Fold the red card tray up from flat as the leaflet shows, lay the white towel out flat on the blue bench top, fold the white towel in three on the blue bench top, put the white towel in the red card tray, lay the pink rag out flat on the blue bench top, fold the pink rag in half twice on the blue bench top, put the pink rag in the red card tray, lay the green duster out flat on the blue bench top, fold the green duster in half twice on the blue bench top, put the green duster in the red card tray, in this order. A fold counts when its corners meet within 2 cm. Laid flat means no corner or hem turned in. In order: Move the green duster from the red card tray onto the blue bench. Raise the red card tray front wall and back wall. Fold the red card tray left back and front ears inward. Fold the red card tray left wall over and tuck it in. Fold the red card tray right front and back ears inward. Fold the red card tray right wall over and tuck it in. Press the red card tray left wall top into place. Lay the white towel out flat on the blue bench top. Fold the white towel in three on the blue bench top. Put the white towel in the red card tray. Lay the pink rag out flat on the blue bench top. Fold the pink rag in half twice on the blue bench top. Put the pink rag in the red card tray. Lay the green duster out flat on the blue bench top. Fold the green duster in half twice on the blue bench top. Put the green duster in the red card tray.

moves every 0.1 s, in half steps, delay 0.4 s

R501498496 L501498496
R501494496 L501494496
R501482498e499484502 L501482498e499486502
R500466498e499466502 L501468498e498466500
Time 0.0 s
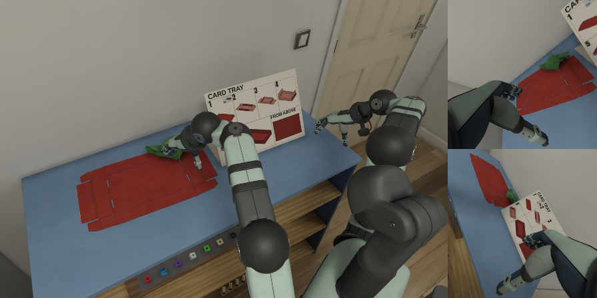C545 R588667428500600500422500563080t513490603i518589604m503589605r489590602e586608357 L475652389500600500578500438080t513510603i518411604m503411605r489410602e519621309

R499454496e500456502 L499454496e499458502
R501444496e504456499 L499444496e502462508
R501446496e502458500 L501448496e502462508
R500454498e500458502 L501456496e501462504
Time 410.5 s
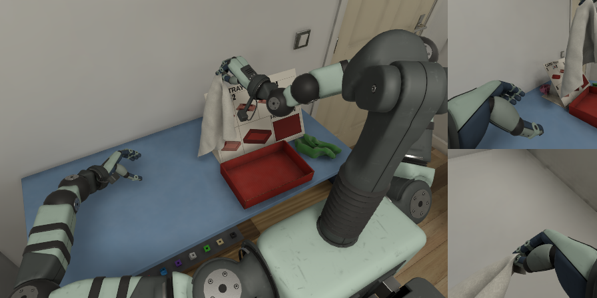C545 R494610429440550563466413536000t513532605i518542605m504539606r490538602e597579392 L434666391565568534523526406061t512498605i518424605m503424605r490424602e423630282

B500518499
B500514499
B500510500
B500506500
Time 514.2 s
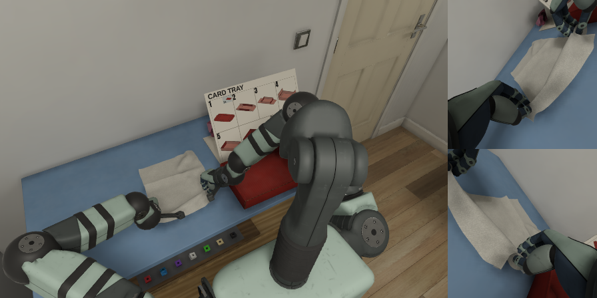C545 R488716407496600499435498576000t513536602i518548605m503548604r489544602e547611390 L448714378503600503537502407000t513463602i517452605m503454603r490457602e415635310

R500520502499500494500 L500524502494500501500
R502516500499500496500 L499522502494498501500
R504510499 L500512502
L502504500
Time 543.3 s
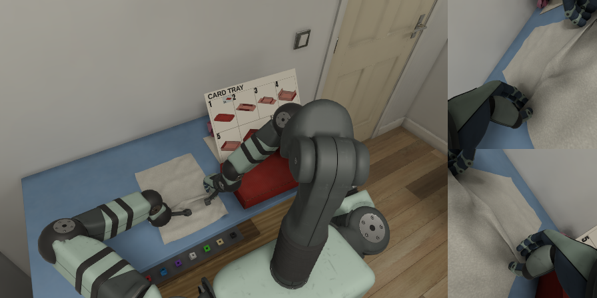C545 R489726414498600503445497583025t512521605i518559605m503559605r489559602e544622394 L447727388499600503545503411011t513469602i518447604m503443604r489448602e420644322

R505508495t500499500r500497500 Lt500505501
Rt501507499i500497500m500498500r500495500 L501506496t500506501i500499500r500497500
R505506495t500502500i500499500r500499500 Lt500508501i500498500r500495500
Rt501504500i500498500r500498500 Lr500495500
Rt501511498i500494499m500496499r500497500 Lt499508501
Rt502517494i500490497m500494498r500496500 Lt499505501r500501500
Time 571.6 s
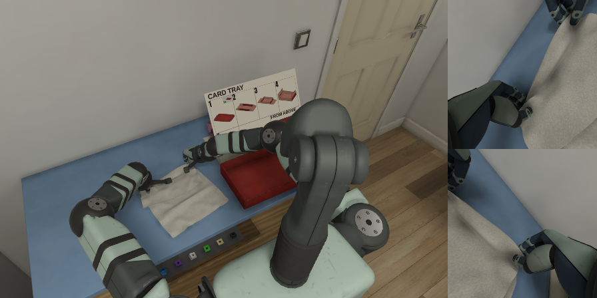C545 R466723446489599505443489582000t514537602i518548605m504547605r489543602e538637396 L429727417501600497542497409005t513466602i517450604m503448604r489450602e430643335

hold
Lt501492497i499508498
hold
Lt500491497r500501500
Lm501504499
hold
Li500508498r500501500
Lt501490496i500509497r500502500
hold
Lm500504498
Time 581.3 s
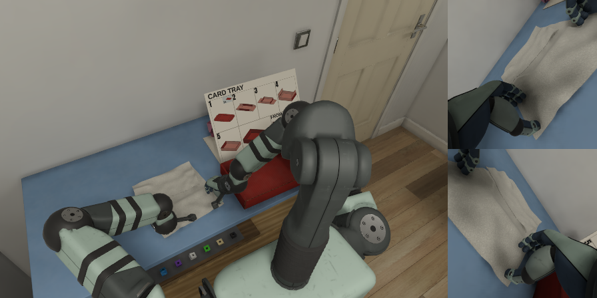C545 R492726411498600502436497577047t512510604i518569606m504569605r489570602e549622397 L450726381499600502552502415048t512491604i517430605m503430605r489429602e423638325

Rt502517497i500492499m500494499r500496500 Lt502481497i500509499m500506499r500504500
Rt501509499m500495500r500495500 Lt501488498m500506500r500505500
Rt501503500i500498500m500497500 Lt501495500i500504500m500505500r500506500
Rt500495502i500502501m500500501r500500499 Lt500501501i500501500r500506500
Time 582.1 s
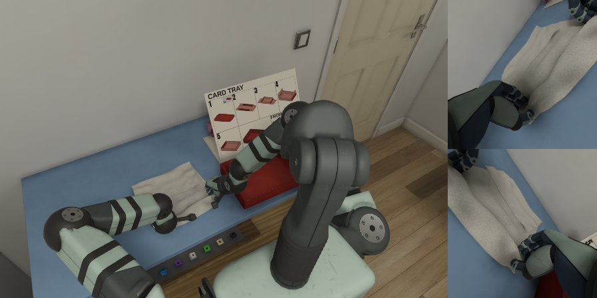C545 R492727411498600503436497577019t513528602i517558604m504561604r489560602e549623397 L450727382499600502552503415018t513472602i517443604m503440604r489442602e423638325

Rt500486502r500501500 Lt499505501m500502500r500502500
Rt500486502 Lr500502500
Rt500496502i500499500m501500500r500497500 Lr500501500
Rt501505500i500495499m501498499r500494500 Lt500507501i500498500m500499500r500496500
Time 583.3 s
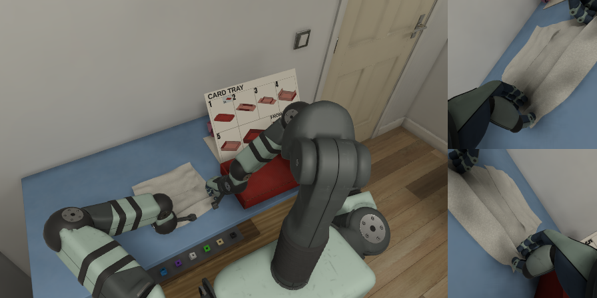C545 R492727412498600503436497577012t514532601i517555604m504558604r489558602e549623397 L450726382499600502552502415027t513478603i517439605m503439605r489438602e423638325

Rt499489502i500504501r500504500 Lt501488498i500509498m500504499
R503508497t499488502m500502501r500505500 Lt501484496i500510497m500506498
Rt499488502i500504501 Lt501488497i500506499m500505499r500503500
Rt500488503i501504501 Lt500497499i500502500r500503500
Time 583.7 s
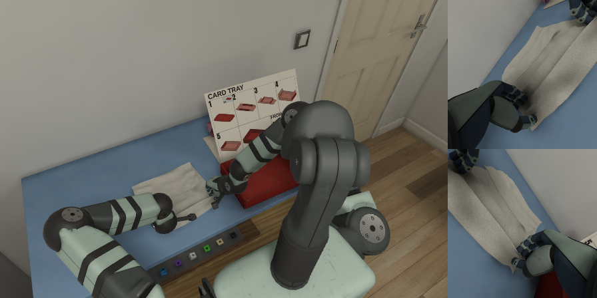C545 R492727411498600503436496577014t513530602i517556604m504558604r489555602e549623397 L450726382499600502552502415029t513480604i517439606m503438605r489440603e423638325

Rt500487503 Lt500503501i500499501m500501501r500503500
Rt500487502i501503500 Lt499505502r500503500
Rt500486502 Lt499505502i500497501
Rt500492501i500497499m500498500r500498500 Lt500505502m500500501
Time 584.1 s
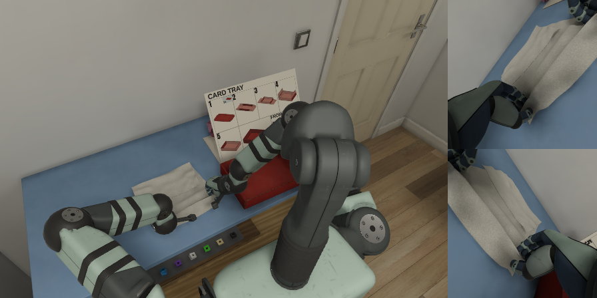C545 R492727412498600503436496577021t513525603i517558605m504559605r489560602e549623397 L450727382499600502552502415009t514467601i517448604m503443604r489445603e423638325

Rt500501500i499496499m500499499r500495500 Lt500506502i500497501r500499500
Rt501509498i499493499m500497499r500494500 Lt500508502i500496501m500499501r500496500
Rt502515496i499491498m500496499 Lt499509502i500496501r500494500
Lt499507502i500498501m500501501r500497500
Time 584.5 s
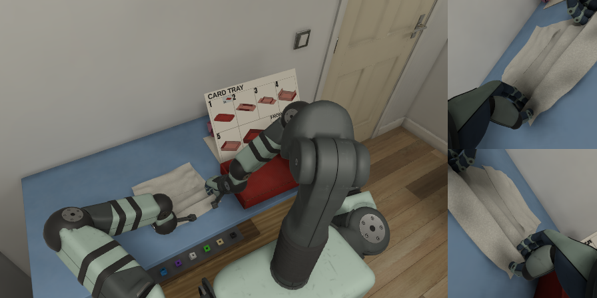C545 R492726412498600503436497577025t512522604i518561605m504560605r489560602e549622397 L450727381499600502552503415012t513470602i517447604m503443604r489448602e423638325

Ri500494499m500497500r500499500 Lt499507502
Rt500505499i500496499m500498500r500498500
Rt500502500i500497500 Lt500507501i501499500m500501500
Rt500503499i500497499m500498500r500497500 Lt500504501i501501500m500502500r500502500
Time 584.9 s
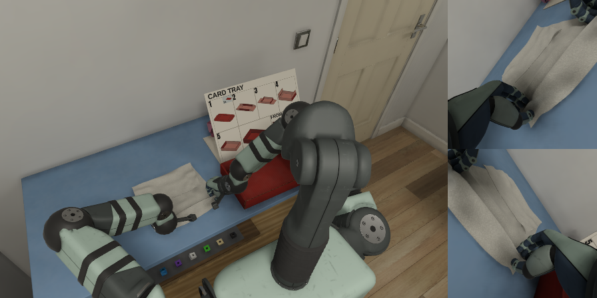C545 R492727411498600503436497577007t514534601i517552604m504555604r489554602e549623397 L450726382499600502552503415016t513473603i517444605m503443605r489443603e423638325

Rt500504499i500496499m500498500 Lt500499500i500503500r500505500
Ri500495499m500498500r500498500 Lt501492498i500506498m500503499r500506500
Lt501486496i499509497m500504498
Rt500504499m500498500r500498500 Lt501486495m500504498r500503500
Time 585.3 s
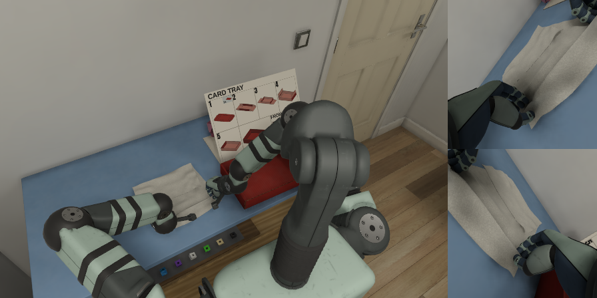C545 R492727411498600503436496577003t514537601i517551604m504553603r489552602e549623397 L450726382499600502552503415017t513474604i518445605m503445605r489444602e423638325

Rt500505498i500495499 Lt501491497
Ri500495499m500498500 Li500504499m500502500r500502500
Rt500506498m500498500 Lm500502500
Ri500494499 Lt500494498m500502500
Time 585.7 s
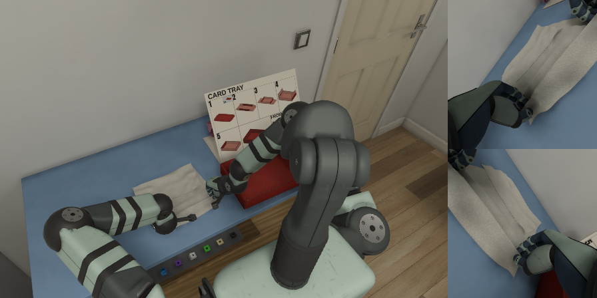C545 R492727412498600503436496577001t514537601i517550604m504552604r489550602e549623397 L450727381499600502552502415002t514465601i517452603m503448603r489450603e423638325

Rm500497500r500499500 Li500505499r500501500
Rt501507498 Lt500493498m500502500r500501500
Ri499494498m500497499r500498500 Lm500502500
Ri499493498m500497499 Li500506498m500502500r500502500
Rt501508497 Lt500492497m500502500
Li500507498m500502500
Lr500501499
Rt501508497m500496499
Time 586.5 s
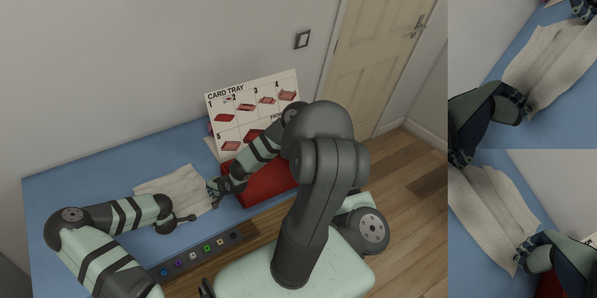C545 R492727411498600503436496577000t514537602i517549604m503551604r489547602e549623397 L450727381499600502552503415000t514464602i518452604m503452604r489453603e423638325

Rr500499500 Lt500491497r500501500
Li499507498m500502500
Ri500492498
Rt501510496i500491497m500496499 L501504498t500489495i499509497m500503499r500501500
R503504497t501511495 L503502497t501488495i500510497m500504499r500502500
R503502495i500491497m500495499 L503500497
R503502495t501511495r500499500 L503498497t501487495
R503498495 L504494499t501486494i499510496m500503498r500501500
R501492498t501511495i499490496 L502490500i499511496m500504499r500501500
R502484500t501512495r500499500 L502484500
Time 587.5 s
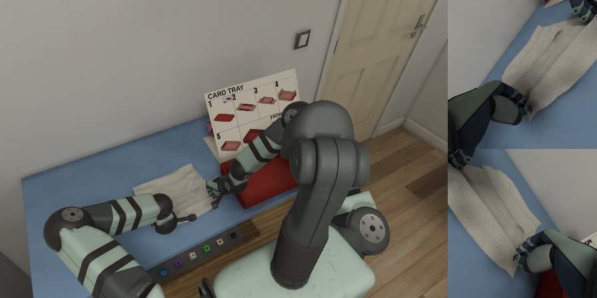C545 R492727412498600503436496577000t513538602i517549605m503550604r489546602e549622397 L450726381499600502552502415000t514464602i517452605m503453604r489456602e423638326

R502478500m501497498 L502478500502500501500e499494496
R500474500502500501500 L500472502t501486494r500501500
R499468502 L497468505502500501500i499512496
R497464505502500501500 L496464509m501503498
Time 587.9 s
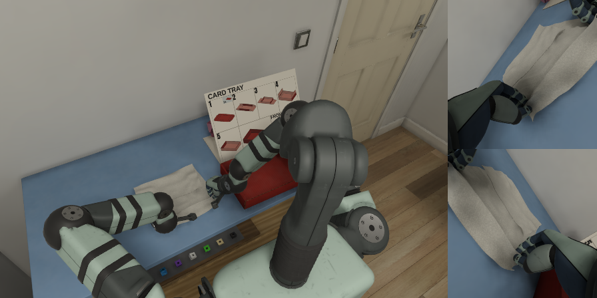C545 R492726411498600502436497577000t514538602i518549605m503548604r489545602e550621396 L450725382499600502552502415000t514463603i517452605m503455604r489457602e423637325

R496462509 L499464511502500501500i499512495r500501500
R495460514503500503500 L498460515504502501500t501485493i500513495
R492456518503500505500 L494452518506506500500
R490448519502500508500 L487444522508508500500
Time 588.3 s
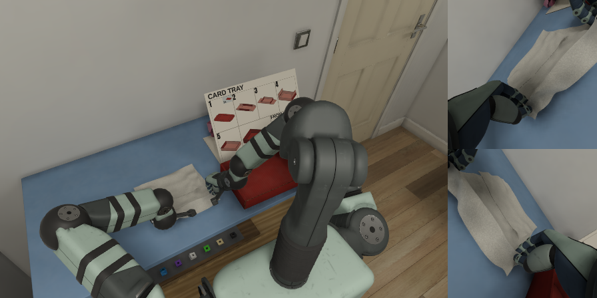C545 R491719412498600504436496577000t514539602i517549605m503548604r489544602e552616395 L450719383498600503552504415000t514463603i517452606m503455604r489458603e423633324

R489442521502500510500 L482442525508508500500e483490467
R490440525502500510500 L481444530508510500500i498512495
R488442528504500507500 L483448531508510500500
R486444528504500509500 L484448533511508501500
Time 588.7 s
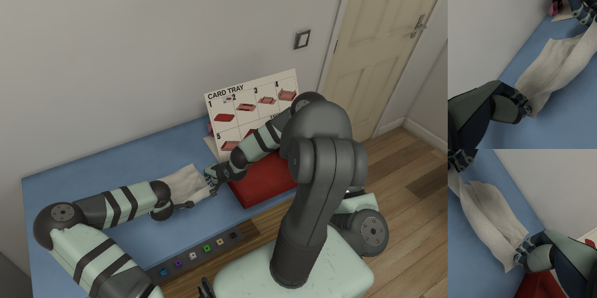C545 R489710416495600505436492577000t514539602i517549605m503548604r489544602e556611393 L448709387498600507550507413000t514463603i519453606m504455604r489459603e422628319

R482448527504500509500 L482450533513506501500
R482452527506502509500 L482454533513506501500
R483452529507504511500m500496499 L482454533513504501500
R485452531507502511500 L482452533511504501500
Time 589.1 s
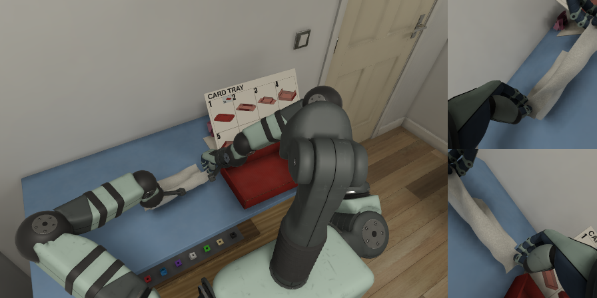C545 R486698422488599508437486577000t514539602i517549605m503548604r489544602e561607391 L444697394498599514543513411000t514463603i518453606m504455604r489459603e420626314

R487452532507502511500 L482450533511504501500
R485452531507504511500i500489496 L482450533513504501500
R483450531506504509500 L484452533513506501500
R481448532508502508500 L484452533513506501500
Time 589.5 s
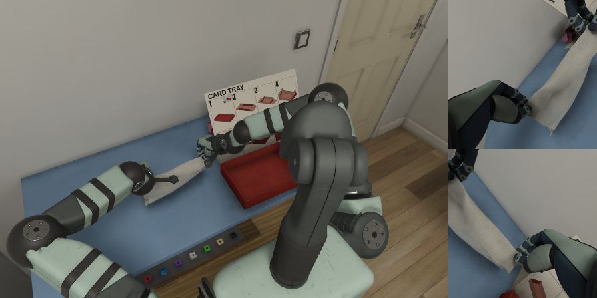C545 R482687429481597512440478577000t514539602i517549605m503548604r489544602e563604390 L439687402498597522540521411000t514463603i518453606m504455604r489459603e419624311

R480450534509502510500e497504505 L482454533513504501500e500504506
R482452535507500511500r500499500 L480454536513504501500
R485456537506498509500 L478454536511504501500
R486458536506498509500 L478454536511504503500
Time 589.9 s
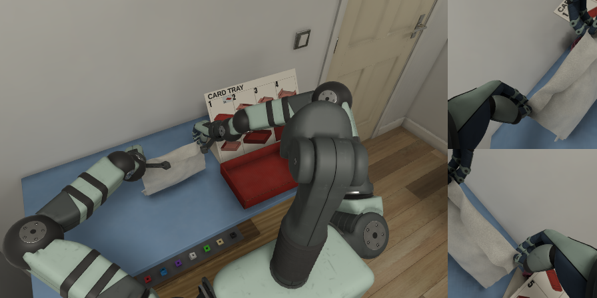C545 R478676436475595517443471577000t514538602i518549605m503547604r489544602e563603389 L435677410499595531536529411000t514463603i518453606m504455604r489459603e419623310

R486460536509496510500 L478456536513504503500
R485460537509496510500 L478460536513504501500
R483460537508496508500 L479462538511504501500
R481462538506496509500 L479460538511504501500
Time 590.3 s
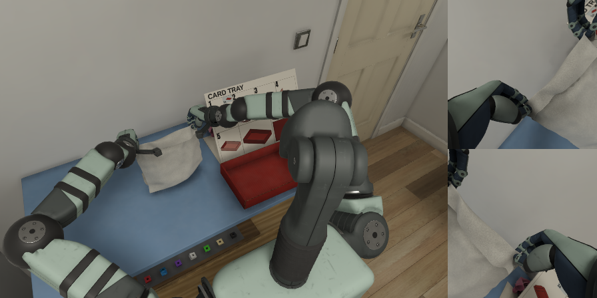C545 R473666445468592522445463575000t514538602i518548605m503547604r489544602e563604390 L430666419499592539533537413000t514463603i518453606m504455604r489459603e420622311

R481462538506496509500 L483458537513504501500
R481462538508496508500 L485458539513504501500
R483462537509496510500 L481460540513504501500
R480464536509498510500 L479462540513502503500
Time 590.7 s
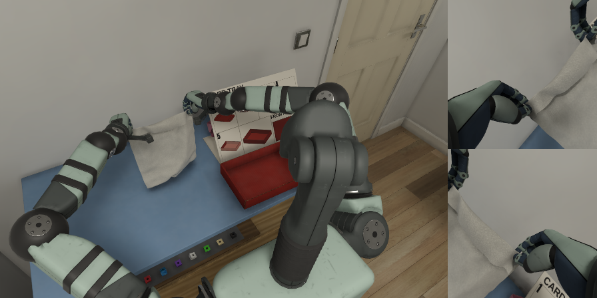C545 R469657453461588527446455571000t514538602i519548605m503547604r489543602e561606391 L424658428499589546530544416000t514463603i518453606m504455604r489459603e422622315

R480468534511498510500 L479466538514500505500
R480470534513500511500 L477468539514500505500
R480470534513500511500 L477470539516500504500
R480470536513500509500 L481474540516500506500
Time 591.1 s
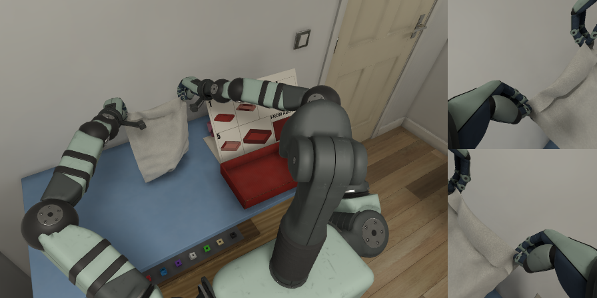C545 R464649462455584530447447566000t514538602i519548605m503547604r489543602e557609392 L420649437500584554527552419000t514463603i518453606m504455604r489459603e425622320

R483472537511500510500 L483476539516500506500
R489478530508500508500 L487482530511500503500
R497490511505500505500
R501496498 L504496499
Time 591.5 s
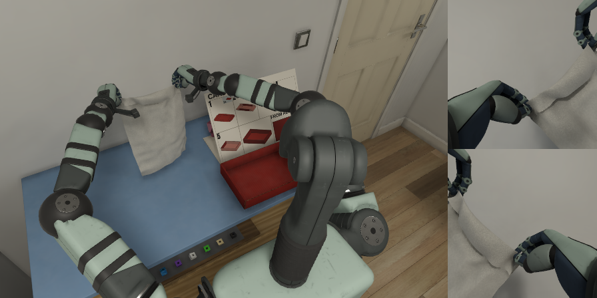C545 R458642471449577537451438561000t514538602i519548605m503547604r489543602e551615394 L414642447497578563525561425000t514463603i518453606m504455604r489459602e430624328

L502496493502498501500
L502496493
L503500495500500500500
hold
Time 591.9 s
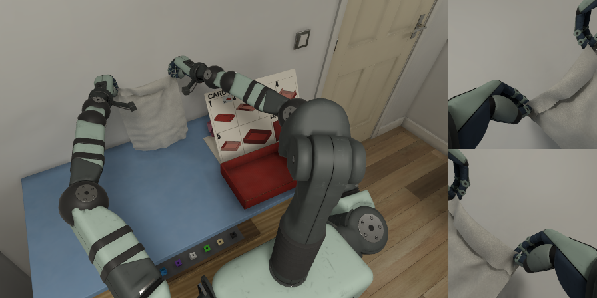C545 R455639477445573541453433558000t514538602i519548605m503547604r489543602e547619394 L412640453496574567523566429000t514463603i518453606m504455604r489459603e433626332

hold
hold
R504498493
L503498495
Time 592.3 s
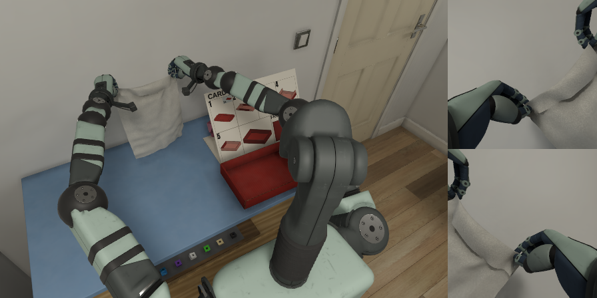C545 R456639476445573541454433558000t514538602i519548605m503547604r489543602e547619394 L412639452495573568524567429000t514463603i518453606m504455604r489459602e432626332

hold
R503498497
hold
L503500497
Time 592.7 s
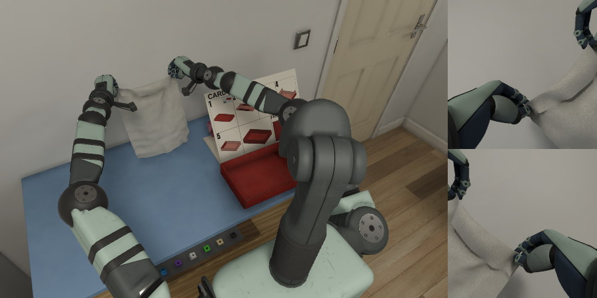C545 R456639476445573541454433558000t514538602i519548605m503547604r489543602e548619394 L412639452495573568524567429000t514463603i518453606m504455604r489459603e432626332

hold
hold
hold
hold
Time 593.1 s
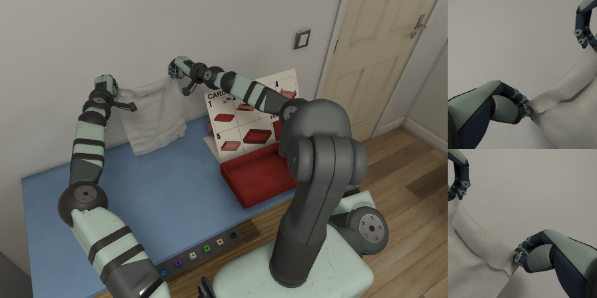C545 R456639476445573541454433558000t514538602i519548605m503547604r489543602e548619394 L412639452495573568524567429000t514463603i518453606m504455604r489459602e432626332

hold
hold
hold
hold
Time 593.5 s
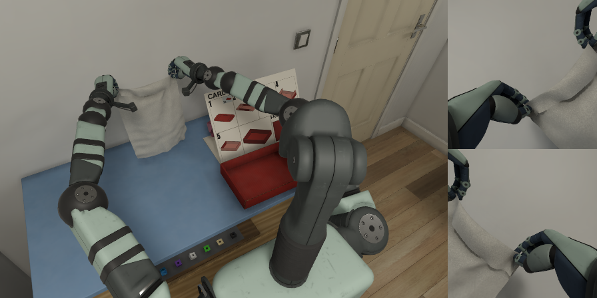C545 R456639476445573541454433558000t514538602i519548605m503547604r489543602e548619394 L412640452495573568524567429000t514463603i518453606m504455604r489459602e432626332

hold
hold
hold
hold
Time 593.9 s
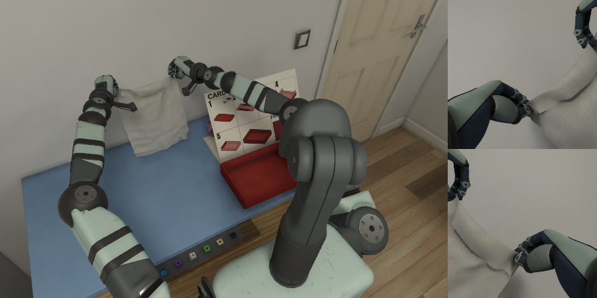C545 R456639476445573541454433558000t514538602i519548605m503547604r489543602e548619394 L412640452495573568524567429000t514463603i518453606m504455604r489459603e432626332

hold
hold
hold
hold
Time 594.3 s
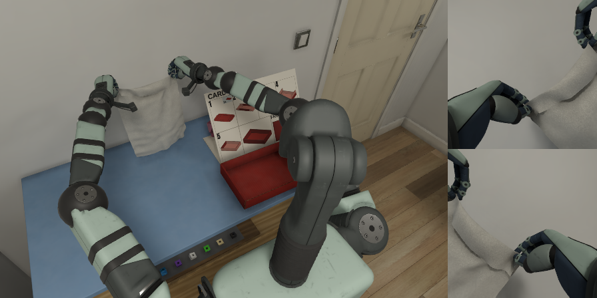C545 R456639476445573541454433558000t514538602i519548605m503547604r489543602e548619394 L412639452495573568524567429000t514463603i518453606m504455604r489459602e432626332

hold
hold
hold
hold
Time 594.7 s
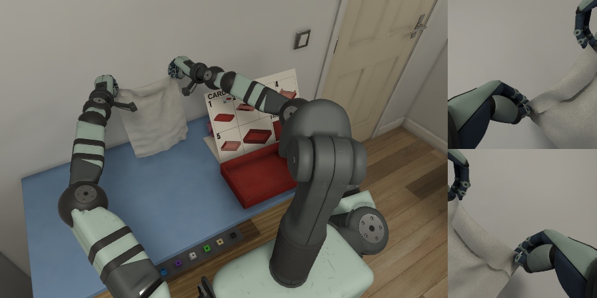C545 R456639476445573541454433558000t514538602i519548605m503547604r489543602e548619394 L412639452495573568524567429000t514463603i518453606m504455604r489459603e432626332

hold
hold
hold
hold
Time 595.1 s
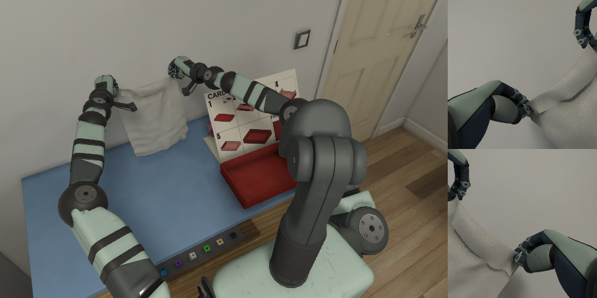C545 R456639476445573541454433558000t514538602i519548605m503547604r489543602e548619394 L412639452495573568524567429000t514463603i518453606m504455604r489459603e432626332

hold
R503512497 L502512500
R502524500 L502526501
R500532502 L501532504
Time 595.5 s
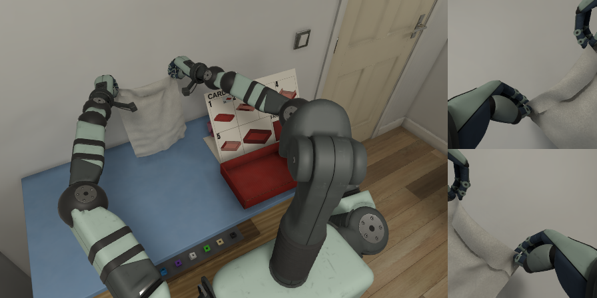C545 R456639476445573541454433558000t514538602i519548605m503547604r489543602e548619394 L412639452495573568524567429000t514463603i518453606m504455604r489459602e432626332

R499530502 L501530504e501528512
R500530498 L503528497
R502532493 L503530489
R509530487497500497500 L506528484496500499500
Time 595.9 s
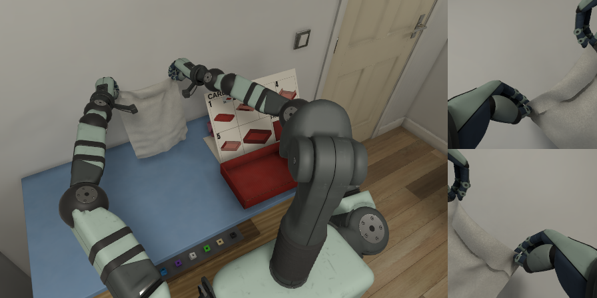C545 R456642476445573541454433558000t514538602i519548605m503547604r489543602e548621395 L412643453495573568524567429000t514463603i518453606m504455604r489459603e432629333

R516532482495500495500 L512530481493500498500
R516534475493500496500 L515530476491500498500
R515536471492500494500e516502504 L518534473491500498500
R519536468492500494500 L519536468491500496500
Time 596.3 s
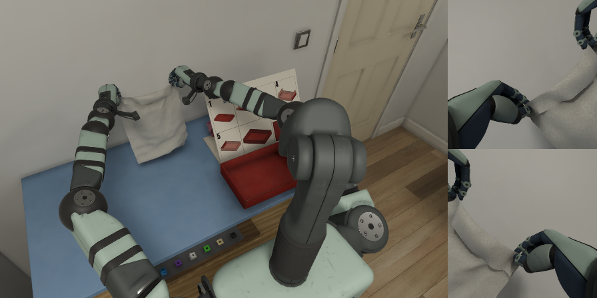C545 R455650477445573541453433558000t514538602i519548605m503547604r489543602e548622396 L412650453495574567524566429000t514463603i518453606m504455604r489459602e430632331

R521536468492500494500 L518538467491500496500
R522536466492502494500 L517538463491500496500
R523540459492502494500 L518540458489500497500
R524540457492500492500 L520540456489500499500
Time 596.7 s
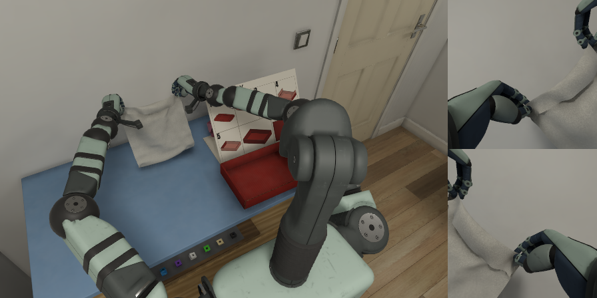C545 R458658471449578536450439561000t514538602i519548605m503547604r489543602e553620397 L415658448497578562525561425000t514463603i518453606m504455604r489459602e426632327

R524540455492500492500 L524538457489498499500
R524540457492502492500 L527540458489498497500
R525540459492502492500 L529540458489500497500e487512483
R526542456492502492500 L526540456489498497500
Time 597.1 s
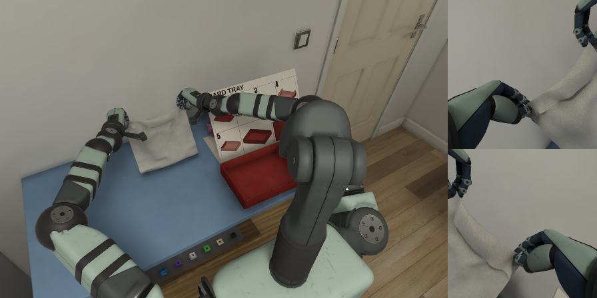C545 R463667463453582532448445565000t514538602i519548605m503547604r489543602e558617397 L419667439499583556527555421000t514463603i518453606m504455604r489459602e421632321

R526540456492502494500 L527536458489498497500
R529540458492500494500 L527536458489500499500
R529540458492500492500 L527538458489500497500
R527538458492502492500 L526540456489498497500
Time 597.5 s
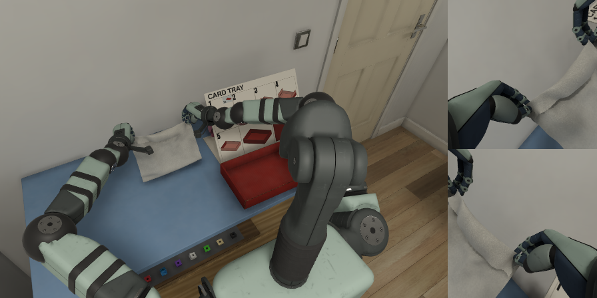C545 R468676454459587528446452569000t514538602i519548605m503547604r489543602e561615397 L424676430500587549529547417000t514463603i518453606m504455604r489459602e418633316

R525534459492502492500 L524538455489498497500
R521534460492500492500 L522536457489500497500
R518536458490500494500 L525534459489500499500
R520536456490502494500e500508506 L525536459489498499500
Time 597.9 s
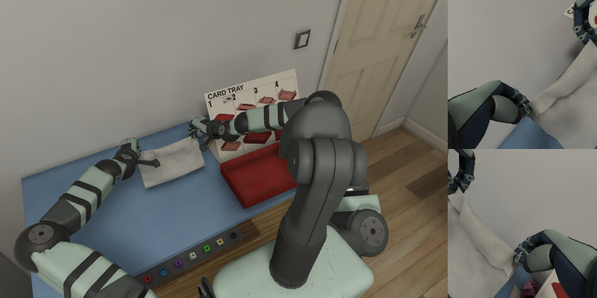C545 R474686445464590523444459572000t514539602i519548605m503547604r489543602e563614397 L430685421502591542531540413000t514463603i518453606m504455604r489459603e417634312

R522534455492502492500 L525538461489498497500e495514495
R522536457492502492500 L525538459489498497500
R521538460492502492500 L522536455489498497500
R521536460492500492500 L524534455489500497500
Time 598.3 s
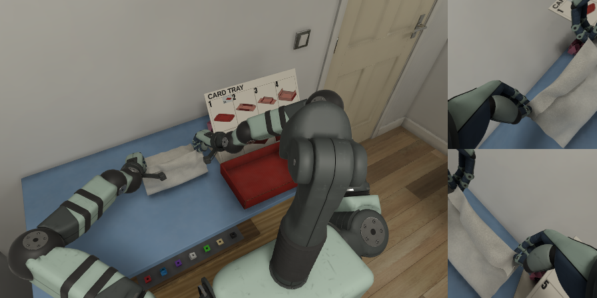C545 R478694436469593517443467575000t514539602i519548605m503547604r489543602e564614397 L434694411503594535532532411000t514463603i518453606m504455604r489459603e415634310

R525534459492500492500 L526536454489500499500
R526532456494502491500 L528534456490498500500
R526530454495504489500 L531530457488496501500
R523530453495504487500 L529530458486496501500
